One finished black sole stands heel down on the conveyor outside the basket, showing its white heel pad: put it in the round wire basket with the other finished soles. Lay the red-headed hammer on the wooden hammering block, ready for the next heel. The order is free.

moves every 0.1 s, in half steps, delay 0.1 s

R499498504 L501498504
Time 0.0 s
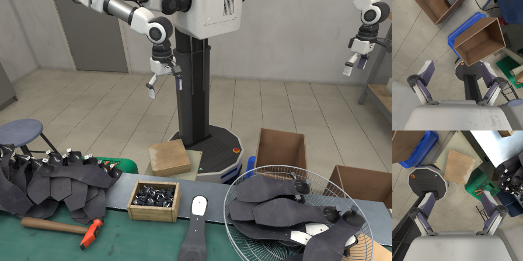C537 R469609448500600501419500441096e402521473 L655609488500600500419500441096e617510541

R498498499498500499500
R498498487494502498500
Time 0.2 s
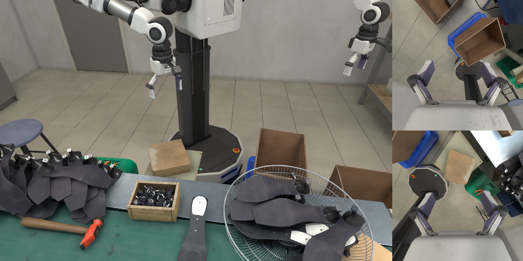C537 R469609448500600501419500441096e402521473 L655609488500600500419500441096e617510541

R500498462487506495500 L499500502
R503500431475508493500
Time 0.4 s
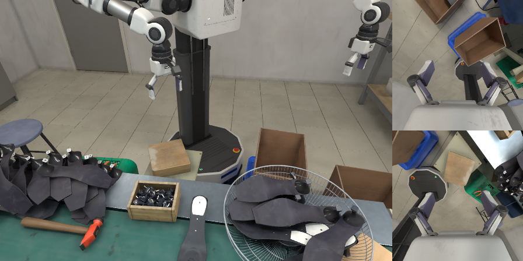C537 R469609444502600497418499443096e402521473 L655609488500600500419500441096e617510541

R503496399465510490500
R499488375456510487500
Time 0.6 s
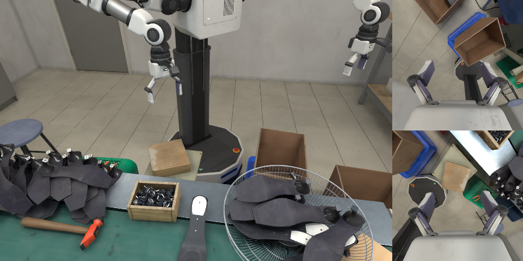C537 R470609434504599486416496446096e404520472 L655609488500600500419500441096e617510541

R497478351448510484500
R493466337443506482500
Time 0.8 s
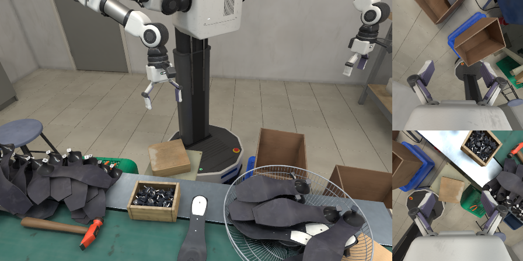C537 R470608424507596474414493449096e404520472 L655609488500600500419500441096e617510541

R491452330436500482500
R489436331434492481500
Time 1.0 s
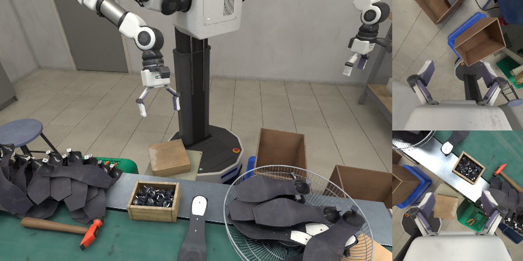C537 R469604402513586451413487453096e406518470 L655609488500600500419500441096e617510541

R486426340436484484500
R483422359440474490500
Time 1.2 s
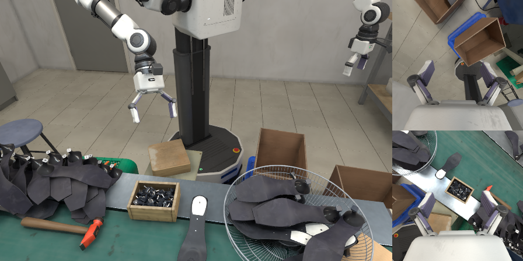C537 R468597385521573435414482452096e408518469 L655609488500600500419500441096e617510541

R486424383446464498500
R483436407458458506500
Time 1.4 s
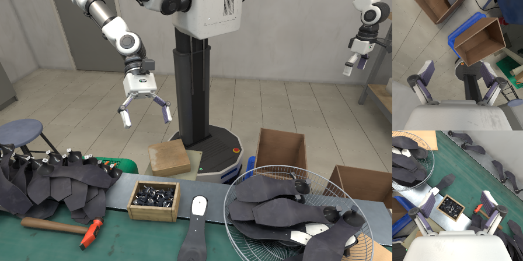C537 R467592375527563427418476448096e409518469 L655609488500600500419500441096e617510541

R477454433469454515500
R464474458483452526500
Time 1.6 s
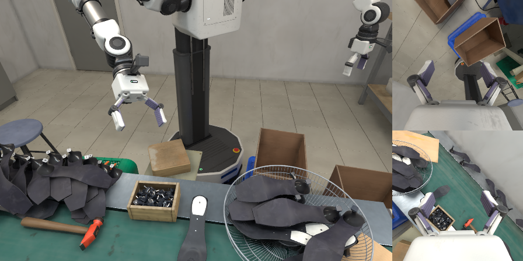C537 R466587365537554425428466440096e411518467 L655609488500600500419500441096e617510541

R448494478495454534500
R431512493508462543500
